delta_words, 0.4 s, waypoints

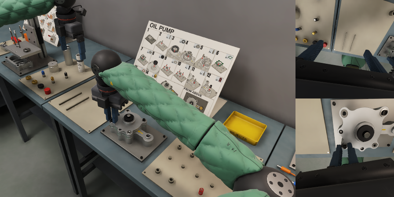R -109 534 581, 1 100 0, 89 0 -46, 16. L -282 405 818, -1 100 0, 77 0 -64, 110. Base. Camera 1388, 2 61 79, 100 -3 0

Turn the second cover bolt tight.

R right 1 up 1 ccw 29 L up 1 tipaway 0 B499500500
